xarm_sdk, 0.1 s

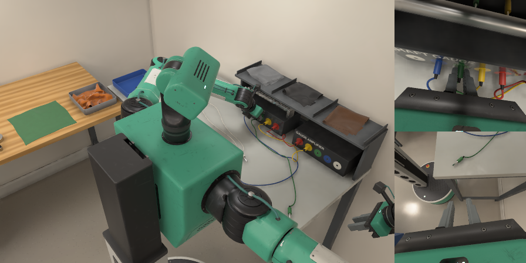R 444 -391 984, -10 59 -80, 99 15 -1, 26. L 718 256 891, 60 0 -80, 0 -100 1, 13. Base. Camera -343 -572 1891, 49 59 -64, 77 -64 0
right.set_servo_cartesian([443.9, -391.3, 984.3, -179.1, -36.6, 98.1])
right.set_gripper_position(198)
left.set_servo_cartesian([717.7, 256.5, 890.8, 179.6, -37.1, 0.3])
left.set_gripper_position(97)
base.move(0.0, 0.0, 0.0)

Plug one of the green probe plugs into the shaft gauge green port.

right.set_servo_cartesian([443.7, -391.4, 984.3, -179.1, -36.6, 98.1])
left.set_servo_cartesian([716.8, 255.7, 891.0, 179.3, -36.9, 0.4])
left.set_gripper_position(0)
